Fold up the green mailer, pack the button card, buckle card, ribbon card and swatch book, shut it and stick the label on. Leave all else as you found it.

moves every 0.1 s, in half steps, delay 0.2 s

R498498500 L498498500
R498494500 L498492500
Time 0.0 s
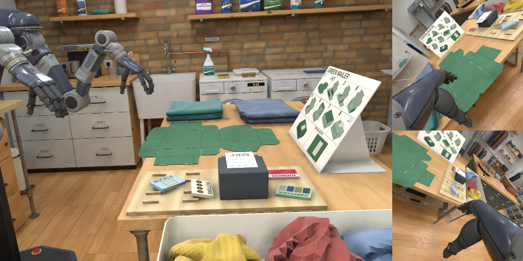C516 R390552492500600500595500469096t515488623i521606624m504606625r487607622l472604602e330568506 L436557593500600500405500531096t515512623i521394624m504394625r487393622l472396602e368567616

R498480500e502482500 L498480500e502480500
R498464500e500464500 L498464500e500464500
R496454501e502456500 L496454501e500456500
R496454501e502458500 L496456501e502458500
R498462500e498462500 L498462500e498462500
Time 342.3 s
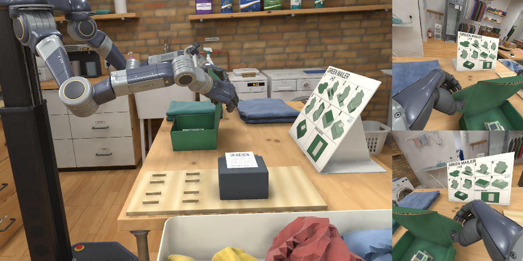C516 R518561540502567574600500497023t515527624i521565625m504565625r487565621l473568609e414542492 L521561620498567425400500503021t515471624i521434625m504435625r488435622l472433610e419545671

Rt500503500i500495500m500496500r500495500l500495500 Lt500496500i500504500m500505500r500505500l500506500
Rt499503500i500495500m500496500r500495500l500494500 Lt500496500i500504500m500505500r500505500l500507500
Rt499504500i500494500m500496500r500495500l500494500 Lt500496500i500504500m500506500r500505500l501507500
Rt500504500i500494500m500495500r500495500l500494500 Lt500496500i500504500m500506500r500505500
Rt500504500i500495499m500495500r500495500l500495500 Lt500496500i500504500m500505500r500505500
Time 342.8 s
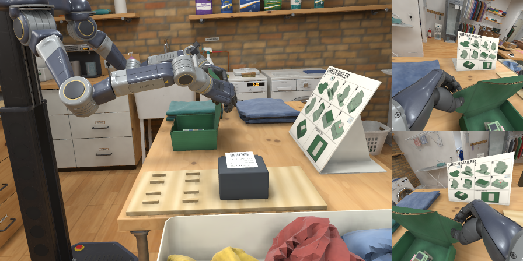C516 R518561540502567574600500497011t515532624i521557626m504559625r487557622l472559609e414542492 L521561620498567425400500503008t515465624i521440625m504444626r488443622l472443610e419545672

Rt500504500i500498499m500495500 Lt499500500i500505500
Rt500504500m500496500 Lt500501500i500505500m500501499
Rt501505499i500496499m500500499r500496500l500497500 Lt500498499m500502499r500502500l500501500
Rt502514494i499490496m500498498 Lt501487496i499504498m500504498r500504500l500504500
Rt503523490i498485494m501496497 Lt502477491i499508495m500506497
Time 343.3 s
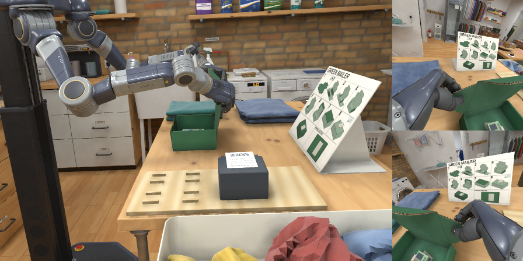C516 R518561540502567574600500497001t515537624i521553625m504552625r487551622l472553609e414542492 L521561620498567425400500503001t515464625i521447626m504449626r488449622l473447610e419545672

Rt503525489i498484493m501495498r501495498 Lt503471487i499512494m501508496
Ri500483493m500495498r501494497l500499500 Li499513494r501506497
Ri502482492 Lt503474488
Rm500495498r501496498
Ri502482492 Li500514494
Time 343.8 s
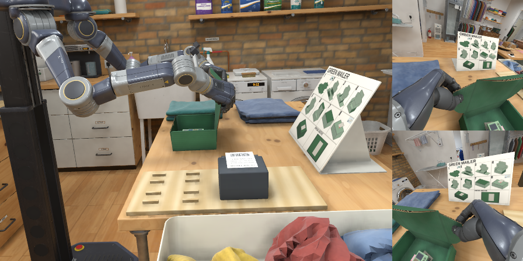C516 R518561540502567574600500497000t515539623i517552625m504551624r487548621l472550610e414542492 L521561620498567425400500503000t516460624i520447625m504449626r487451622l473451610e419545671

hold
Rt501525489r501497499
hold
R494498501500508500500 L494498499500492500500
R486498503500522500500 L487498498500478500500
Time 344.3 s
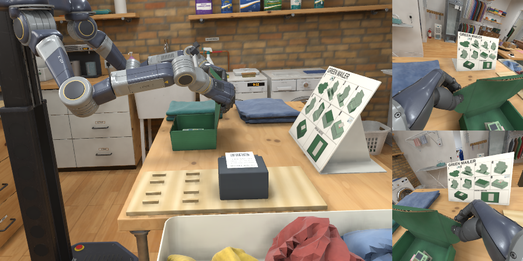C516 R518561540502567574600500497000t517539624i522551626m504550624r487547621l472549610e414542492 L521561620498567425400500503000t516460624i522447625m505449625r487452622l473451610e419545672

R481496506500532500500 L481498498500466500500
R479494506500536500500 L479496498500464500500t501474488
R479496508500536500500 L481498496500464500500e467524488
R483498507500536500500t499525489i498484493 L482498493500464502500
R484498509502536500500 L482498491498464500500
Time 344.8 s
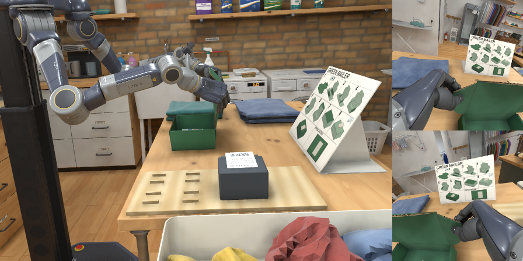C516 R515560540521567571596500472000t517538624i522551625m504550624r487548622l472549610e407548492 L518561620517567428403501478000t516460624i522447625m505449625r487451622l473451610e411551670

R484498511502534500500r502494497e482528530 L482498489498466500500
R482498514500532500500t502524489i503482492r502493496e488524531 L482498489500468500500
R482498514500532500500e491522536 L483498487500468500500
R483498516500532500500 L483498487498468500500
R485498515500532500500r501495497 L483498487498468500500i498513494r502507497
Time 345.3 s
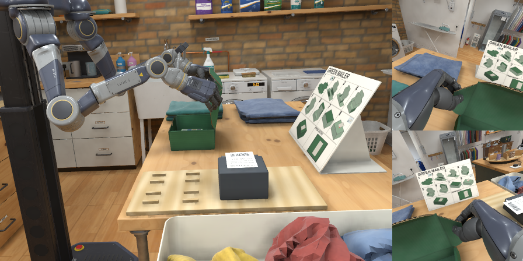C516 R512560542543567561582500443000t514539623i518551626m504551624r488549622l472549610e400556499 L514560619539567437415501448000t516460624i522447625m505449625r487451622l473451610e404558663

R482498522502532502500 L480498480498468500500
R476498533502532502500 L475498468498468500500
R478498543500528500500 L475498458498472500500
R485500550500520500500r500498499 L482498453500480500500r500503498
R496500550500512500500 L492500451500488500500i498515493r500501499
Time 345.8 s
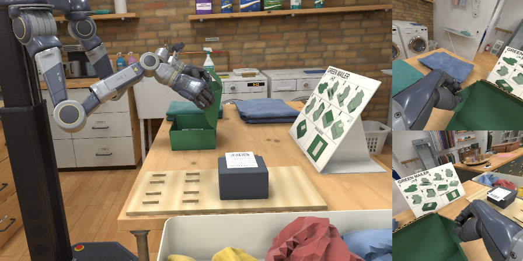C516 R508559546559567545561500421000t515539623i519552626m504550624r488548621l472549610e399560510 L510559614556567451434500425000t516460624i522446625m505450625r488454621l473451610e401562654

R503502548500506500500i501481491m500497498 L500500449498494500500e535488491
R505504544t498523490 L501502455t499475488i498516493m500510495r500499500
L499502465498506500500t497478490
R499504527t500524489i501477491m501493497 L497504472t500475488
hold
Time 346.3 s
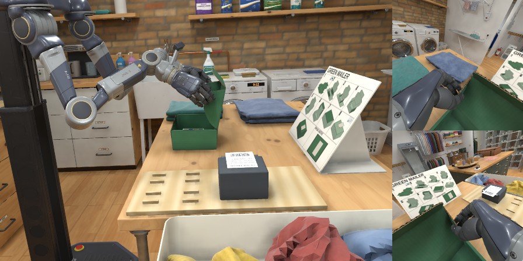C516 R508559553564567536550499413000t518540623i518558627m503553625r488546620l472549610e405559515 L510559608562567460445501417001t518458623i520440626m503446627r488455620l473451610e408561650

hold
R479510527503490495500 L479514476496510499500
R460516526502490491500e454522503 L460522475495510495500
R452520528502490491500 L453526477497510495500
R454522527503490493500 L457530478497510495500
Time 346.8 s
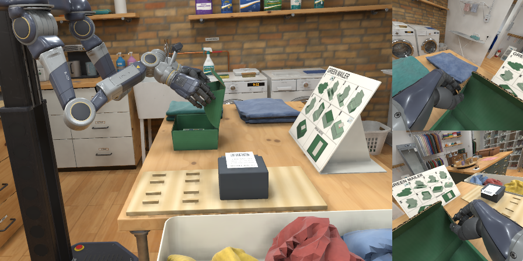C516 R506560553566566535549498413000t523542623i524560628m503552625r488546620l472549610e404560515 L508559607564565460445503416000t519458623i520439627m502445627r488455620l473451610e406561649

R463524528501488494500 L465530478497510496500
R471526526501488494500 L469530480497510496500
R474526525501488494500 L474532481495510497500
R474530525501490496500 L474534481495510497500
R472538522501490494500 L469542486497508495500
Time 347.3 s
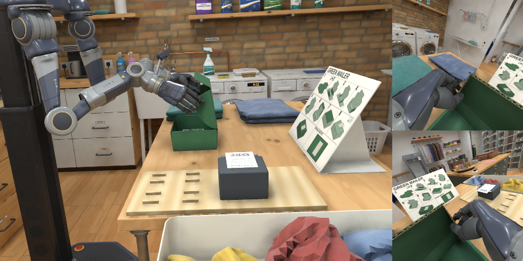C516 R496563553572560535549493413000t522542623i526561628m503552625r488546620l472549610e387566519 L498563607570559460445508417001t519457623i520437627m502444628r488455620l473451610e390567646

R467548517500490492500 L466548491496508493500
R469550508500490492500 L469550500497508495500
R476548501501492494500 L477548507497508495500
R485536505 L488534502498506498500
L497520495
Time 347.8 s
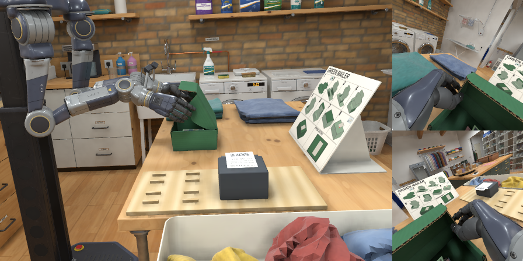C516 R488571552577552537549488414000t520542623i526561628m503553625r488546620l472549610e365568533 L490571609574552458445513418000t519456622i521438627m502444628r488455620l473451610e369568636

Rt500522489i493476491m501492496
hold
hold
R496516513 L496514491
R493520514 L492520489
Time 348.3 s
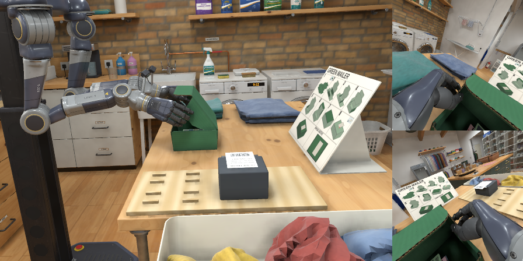C516 R487573551578551537549488414000t520541623i527559628m503552625r488546620l472549610e360567538 L489573610575551457444513418000t518456623i521439626m502444627r488455620l473451610e363567633

R491524514499494504500e485494517 L487524488499504504500
R491522514 L487522486
R494516513 L491516487
R496512513t501524489m501494497
hold
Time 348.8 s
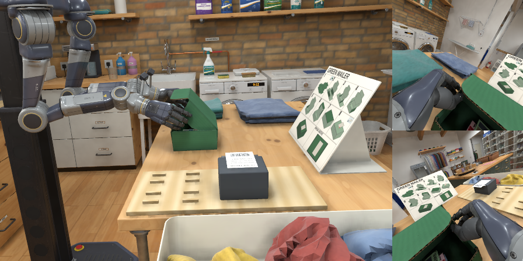C516 R485576552577551537549488414000t520541623i528559628m503552625r488546620l472549610e356565542 L488576609575551458445513418000t518456623i521439627m502444628r488455620l473451610e360566631

hold
Rt501518492i492480493m501495498 Lt501480491i499519493m502513494
Rt500506497i497494498m500498499 Lt500484493i500517494m502512494r500499501
Rt500499500i502501500m500501500r500501500l500501500 Lt500487494i500516495
Rt499498500i503502500m500503500r500503500l500503500 L496508491t499488495i500514495m502510495
Rt499497500i502503500m500504500r500504500l500504500 Lt498489496i499514496m502509496
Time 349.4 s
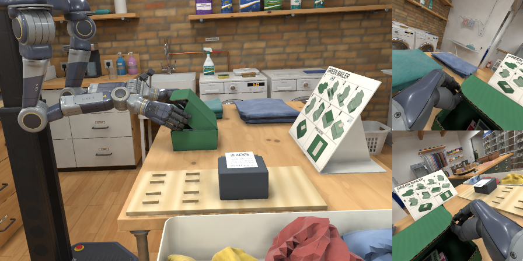C516 R485577552577551537550488414000t521540623i525559628m504552625r488546620l472549610e356565542 L487577609575551458445513418000t518457623i520439627m502445628r488454620l473451610e360566631

Rt499497500i501504500m500505500r500505500l500505500 Lt498490496i499513496
Rt496487500i499511498m500513500r500515501l500515500 Li499512496m501508496
Rt495484501i495513497m500516501r500519501l500516500 Lt498490496
Rt496489501i494512496r500515501 Lt498491497i499510497
R498500502500498500500t497496500i493504496r500509501l500509500 Lm501507497
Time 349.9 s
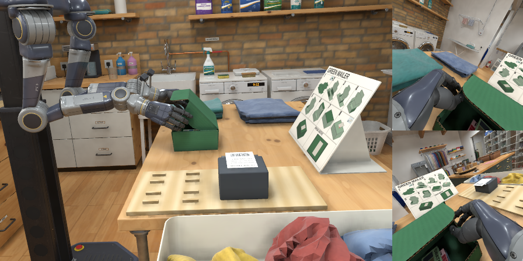C516 R485577553576552538551488415015t520533624i528567628m504559625r488555620l472558610e356565542 L487577609574551457444512418001t519458623i521440627m503445627r488454621l473451610e360566631

R498500500i497497499
Ri499494502 Li500508498m501505498
R491500498i501495502r500501500
R454498495i501495501
R418496486
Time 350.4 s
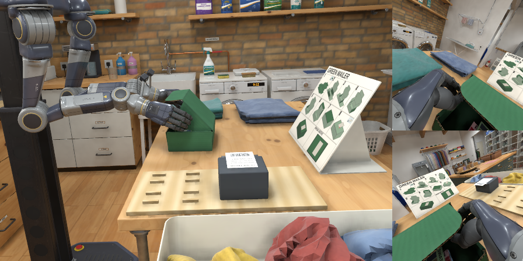C516 R485577553576552539552488415035t515523624i520575625m504571626r488571622l473574610e356565542 L487577608574551456443512418000t519459623i521442626m504447627r488454621l473451610e360566631

R420490459i500496500 Lt499489496
R443486428i500499500
R465486407i500501500 Lt499490497
R481486406
R492490440
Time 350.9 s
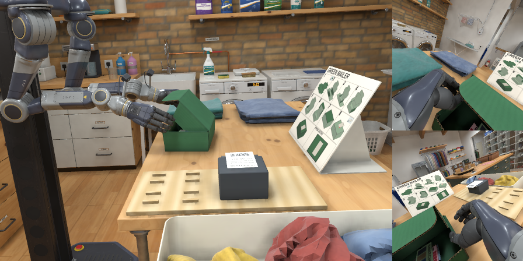C516 R469576544576552539552488415033t515523624i521570626m504571626r488572622l473574610e339557548 L487577608574551456443512419000t519459623i521442627m504447627r488454621l473451610e360566631

R498496480
hold
hold
R506486489490490502500t500495501i500504500m500504500r500504500l500504500
R514472477479478506500t500487501i500513500m500513500r500512500l500513500
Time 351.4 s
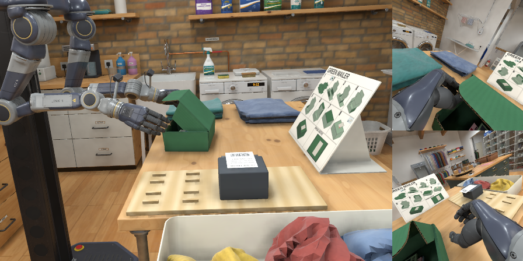C516 R467574531576552539552488416033t515523624i521571626m504571626r488572622l472574610e337558540 L487577608574551456443512419000t519459624i521442627m504447627r488454621l473451610e360566631

R518462478477472507500t500480500i500520500m500517500r500518500l500516499
R518462478476474505500m500515500r500515500 Lt500489495i499507497m500504498r499499500
R518462478476474505500l501505499
R518462480477474507500r500503500l500503499 Lt500490496
R517462482476474505500 Li500507498
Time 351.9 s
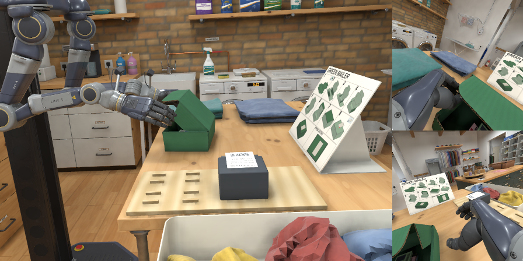C516 R470567526566562543567478430069t515505625i521590626m504588626r488589622l472590609e343561527 L487577608574552456443512419000t519458624i521442626m504447627r488454621l473451610e360566631

R515464485474472505500
R511468494474472505500
R509472504476474505500
R505474517476474505500
R503478526476474505500
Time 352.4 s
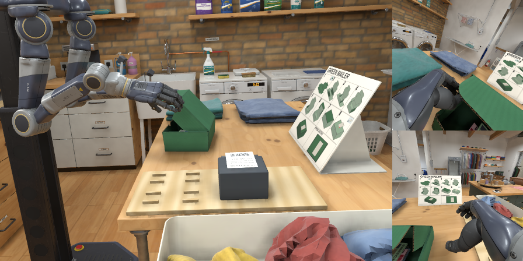C516 R475558522550575543584469456075t515502624i521592626m504592626r488592622l472593608e362567530 L487577608574552456443512419000t520458623i521442626m504447627r487453621l473451610e360566631

R500480533475474507500
R500480539475472507500e563494532
R500480541476472505500e559492531 Lt499489496m500503499
R500482541476474505500
R500482539477474507500
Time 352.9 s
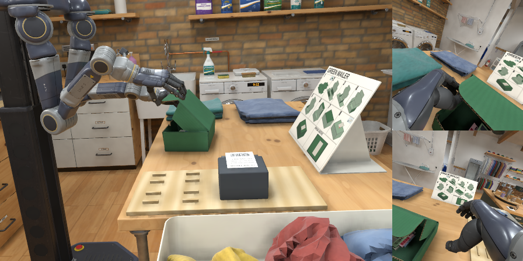C516 R475552529536586535593467487075t515502624i521592626m504592626r488592622l472593608e380568539 L487577608574552456443512419000t520458623i521442626m504447627r487453621l473451610e360566631

R500482541477474507500
R500482541477474507500
R500482541476472505500
R501482545477474507500
R505484554477478509500
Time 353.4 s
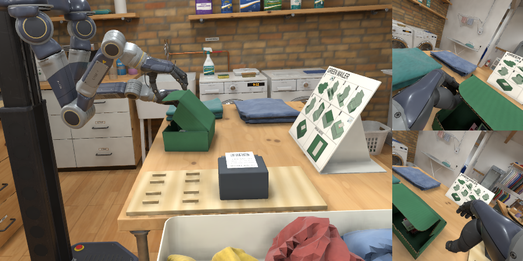C516 R475548540523595522594473518075t515502624i521592626m504592626r488592622l472593608e395564545 L487577608574552456443512419000t520458623i521442626m504446627r487453621l473451610e360566631

R514494573482488510500
R522504591484502513500
R530512598489514516500
R531520596493522516500
R525532587496522513500e498486539
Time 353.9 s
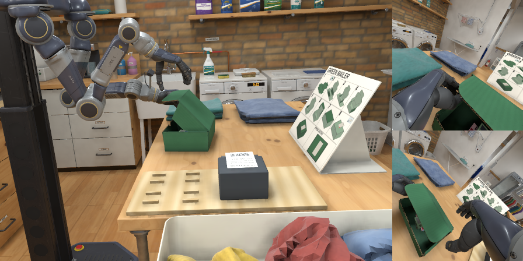C516 R478546557512599505592487536075t515502624i521592626m504592626r488592622l472593608e404559551 L487577608574552456443512419000t520458623i521442626m504446627r487453621l473451610e360566631

R517544574498520511500
R505552544
R493550514500504500500
R492532500
hold
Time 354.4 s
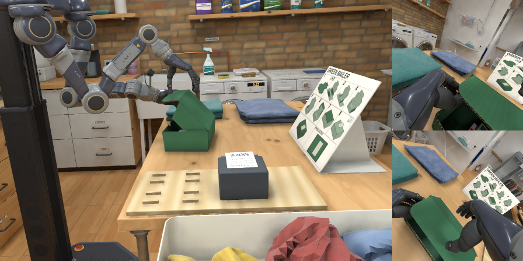C516 R484556579500600500598500520075t515502624i521592626m504592626r488592622l472593608e403557559 L487577608573551456443512419000t520458623i521442626m504447627r487453621l473451610e360566631

hold
hold
R498502500 Lt500494498i500503499m500502499
L498498500t500499500i500499500m500500501
R496502501500498500500 Lt500501500i500498500m500498500r500498500l500498500
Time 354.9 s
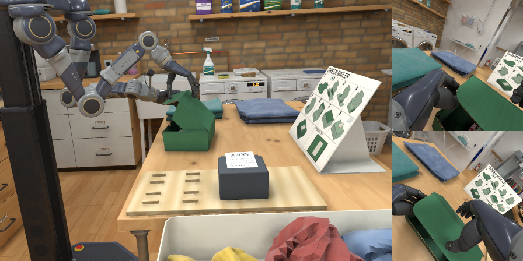C516 R483560579500600500598500519075t515502624i521592626m504592626r488592622l472593608e400558557 L487578608573552456443512419000t519458623i521442626m504446627r487453621l473451610e360566631

R496502503 L492498502t500502500i500497500m500497500r500497500l500497500
L456496515t500503500i500496500m500496500r500495500l500496500
R496502501 L423494532t499509500i500494500m500489499r500493500l499489500
R494502499t501501501 L428490559t496519499i500488499m500483499r500482501l499482500
R494502499 L455486582t496515500i500492499m500488498l500483500
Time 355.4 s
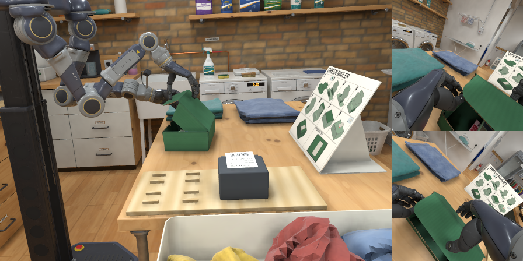C516 R483561579500600500598500520076t515501624i521592626m504592626r488592622l472593608e400559557 L481577610573552456443511419008t520463624i521437626m504442627r487449621l473447610e354564628

R498504500 L487486588505504503500t497508500
L508484582509510504500r500493500l500495499
R500504500 L518480560515518505500r500496500
R496504501 L519478535520524508500
Rt501501500 L518478517522526510500l500499500
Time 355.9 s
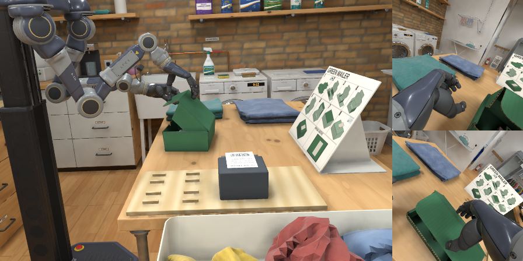C516 R482562579500600500598500520075t515501625i521592626m504592626r488592622l472593608e400559557 L474574631570556454438514423035t516478624i521428625m503428625r487430622l473427609e343560633

R495502497 L518480511522528510500
L520482508522528510500
R498504498t500500499 L520482506522528508500
L520482506522526508500
R496504499 L520482506522526510500
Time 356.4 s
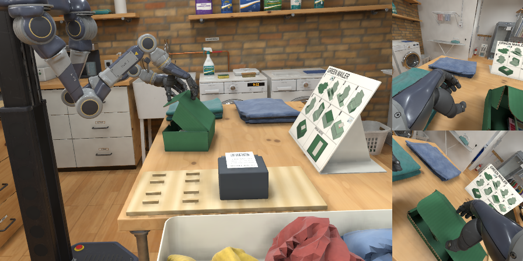C516 R482562579500600500598500520075t515502625i521592626m504592626r488592622l472593608e399559556 L479569636551571451419521446035t516478624i521428625m503428625r487428622l472426609e356565641

R496504499 L520480506522528510500
L520480506522528508500
R496502499 L520482506522528508500
R496504499 L520482506522528510500
R496504499i500499500 L519482504522526510500
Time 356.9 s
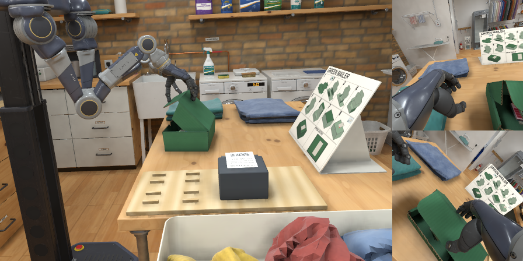C516 R481563579500600500598500520075t515502624i521592626m504592626r488592622l472593608e398560556 L485565638532584456406522474035t516478624i521428625m503428625r487428622l472426609e378568633

R496504499 L517482503522526508500
Rt500500501 L511488502513516506500
hold
L498498498502500500500
Ri499499500 L496498499
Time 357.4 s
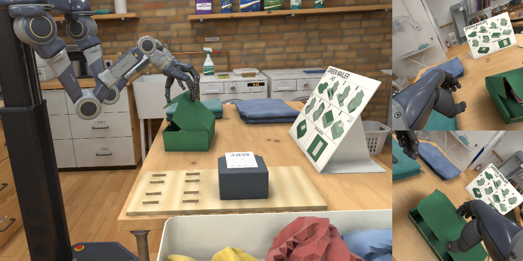C516 R481564579500600500598500520076t515501624i521592625m504592626r488592622l472593608e397560556 L489561639517592466402517497035t516478624i521428625m503428625r487428622l472426609e399565630

Rr500498500l500498501
R496500499t500505500i500497500m500499499r500495500l500496501 B501501499
R494500499t500507500i500496500m500498499l500496501 B502502497
R490500500500498500500m500498500r500497500 B504503495
R486500503500496500500t500506500i500495500m500497500r500497500l500498500 B506505493
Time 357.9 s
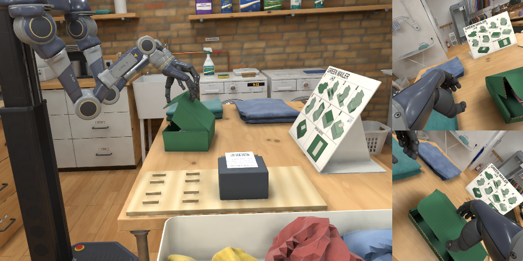C516 R481564579500600500598500520073t515503625i521592625m504591625r488589622l473590609e397560556 L489561639518592466402518497035t516478624i521428625m503428625r487428622l472426609e399565630

R484500503500496500500t500506500i500494500r500497500l500497500 B508507491
R482502503500496500500t500504500m500498500r500497500 B509508490
R478502502500494500500t500502500r500497500l500498500 B510508489
R476500503500494500500i500497500 B511509488
R474500503500494500500t499500500 L498498498 B511510487
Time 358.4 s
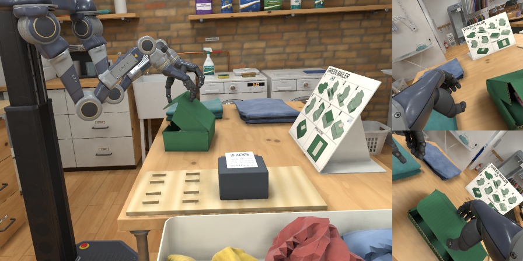C516 R481564579500600500598500520067t516507625i521589625m504587625r488584622l473586609e398561556 L495561638516592466402518500035t516478624i521428625m503428625r487428622l472426609e404565632

R474500503i500498500 B511510487
R476500503500496500500t499500500 B511509487
R476500503500494500500t500499500 B511509488
R478500500500494500500 B510509489
R480500502500496500500 B509508490
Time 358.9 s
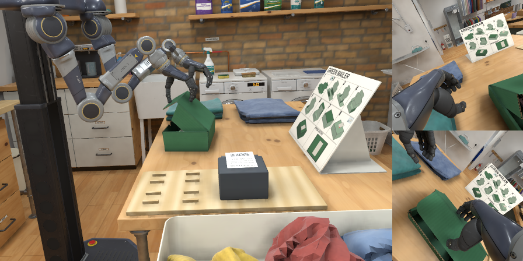C516 R481564579500600500598500519067t515506625i520589625m504587625r488582622l473585609e399563557 L504561636515592465402518505035t516478624i521428625m503428625r487428622l472426609e412565634

R482500502500496500500 B508506491
R486500501i501499501 B506505493
R489500498500498500500 B504504495
B502502497
R496500499i500499500
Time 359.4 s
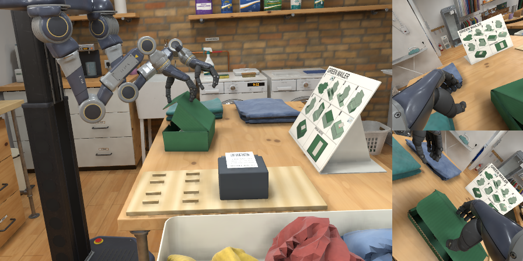C516 R481564579500600500598500520068t516505624i521589625m504587625r488582622l473585609e400564557 L510561635513592464402518509035t516478624i521428625m503428625r487428622l472426609e419565636

hold
hold
hold
L495496497505514495500t499502500i500497500m501498500r500497500l500497500
L491494496510526490500t499511500i500489500m501489500r500488500l500489500
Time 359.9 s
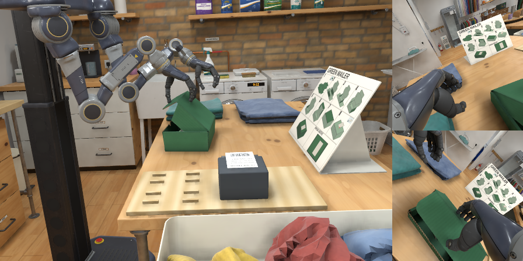C516 R481564579500600500598500520068t516505625i521589625m504587625r488582622l473585609e401564558 L510561634513592464402518509035t516478624i521428625m503428625r487428622l472426609e420565636

L491494496512530489500t500519500i500481500m500482500r501485501l500485500
L491494494512532489500t500524501i500477500m500479501r500478500l500482497
R498502498 L491494494512532489500t501520500i500480499m500477500r500480499l500483494
L491496494512530489500t500515498m500484500r500486499l500488495
R498502500 L490496492512530489500i499495499m500491499r500492499l500492496
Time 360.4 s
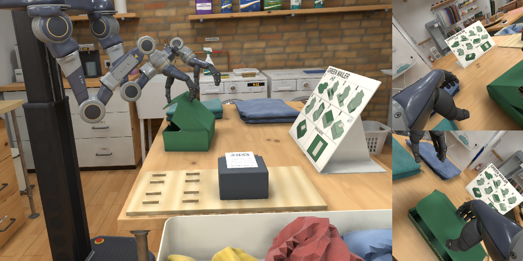C516 R481564579500600500598500520068t516505625i521589625m504587625r488582622l473585609e401564558 L509560633513595470410524535081t515501625i521404626m504406626r488407623l472406607e422564637

L492494491512532489500i500496500r500494500
R498502498 L496494491510532490500
R498504498 L498496488509532492500i500499500
L499498484509534492500
L501498484507534493500
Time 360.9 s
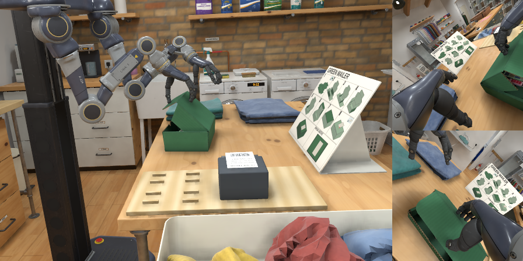C516 R481564579500600500598500520069t516504624i521589625m504587625r488582622l473585609e401564557 L507559631515596477427527563096t515512623i521395624m504394625r487393622l472395602e426563638

L506500478505534495500
L509502476504534497500
R498504500 L513502471502534498500
L516502468500534500500
L520502466500534500500
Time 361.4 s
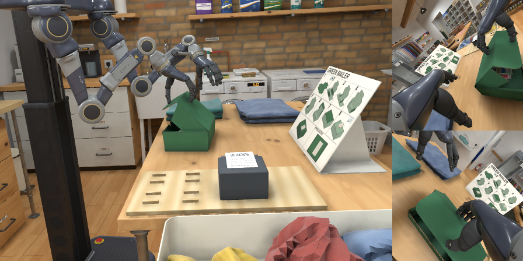C516 R481564579500600500598500520069t516504624i521589625m504587625r488582622l473585609e400564557 L509560626512597477454526585096t515512623i521394624m504394625r487393622l472395602e434560639

R496502499 L519504464502534500500
L518508456502534500500
R498502500 L520510445504534499500
R498502500 L518518427508530500500
L515526411512524500500
